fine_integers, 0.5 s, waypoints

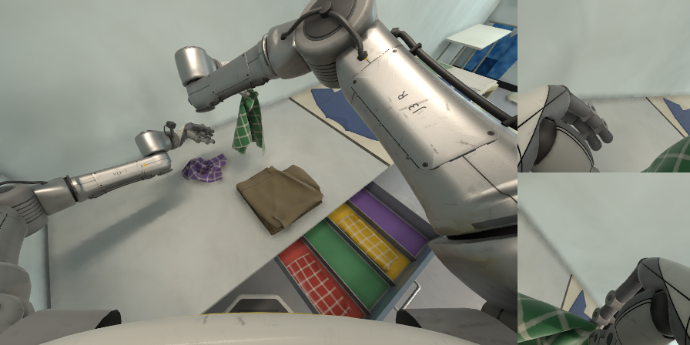R 770 44 1196, 17 -72 -67, 98 19 6, 0, tips 17 42 134, 27 54 136, 7 55 135, -12 51 131. L 740 198 1019, 19 -86 -48, -96 -27 10, 41, tips 14 -22 134, 25 -79 136, 7 -79 135, -11 -80 132. Base. Head 0 52. Camera 133 3 1552, 62 0 -79, 0 -100 0
77027,4402,119594,15478,18210,-6269,0,1713,4214,13443,2653,5425,13580,677,5453,13526,-1152,5112,13093,74004,19812,101891,18243,-12986,9770,4104,1384,-2181,13417,2478,-7886,13552,655,-7923,13503,-1125,-7994,13173,0,0,0,-17,9001

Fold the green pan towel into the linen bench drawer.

76325,4486,119645,13615,17088,-7758,0,1871,6121,12715,2236,4126,13046,585,4951,13194,-1152,5189,13180,73193,19253,100993,18230,-12981,9773,4053,1369,-2191,13418,2478,-7930,13555,657,-7897,13554,-1127,-7982,13172,2,6,0,-20,9003
